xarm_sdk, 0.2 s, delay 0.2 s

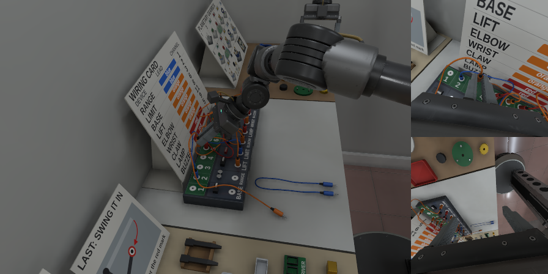R 380 -391 244, 0 42 -91, -100 0 0, 100. L 695 57 137, 70 20 -68, 27 -96 0, 11. Base. Camera 469 762 739, 23 -75 -63, -97 -23 -8
right.set_servo_cartesian([380.2, -391.5, 244.3, 180.0, 25.0, -89.9])
right.set_gripper_position(772)
left.set_servo_cartesian([694.6, 56.7, 137.2, -180.0, -46.8, 15.6])
left.set_gripper_position(88)
base.move(0.0, 0.0, 0.0)

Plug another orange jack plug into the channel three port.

right.set_servo_cartesian([380.5, -391.7, 244.0, 180.0, 25.0, -89.9])
left.set_servo_cartesian([697.2, 65.2, 83.3, -180.2, -47.1, 15.8])
left.set_gripper_position(0)
base.move(0.1, 0.0, 0.0)
